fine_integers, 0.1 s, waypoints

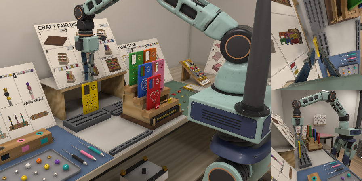R 662 105 200, 0 0 -100, -100 0 0, 18. Base. Camera -320 854 575, 64 -69 -34, -73 -68 0
66224,10548,20008,22217,-22173,37,1750,0,0,0

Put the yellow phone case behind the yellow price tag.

66238,10557,18986,22219,-22174,47,1753,5,-44,9
